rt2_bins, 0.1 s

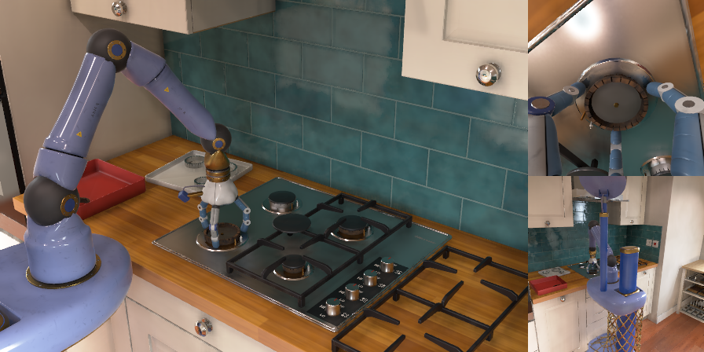R 459 -87 21, 0 0 -100, 87 50 0, 98, tips 0 -57 147, 50 28 147, -49 29 147. Base. Camera -596 -1206 882, 67 61 -42, 66 -75 -3

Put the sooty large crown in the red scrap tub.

0 128 128 128 128 128 128 96 128 120 128 131 130 128 124 130 128 128 128 128
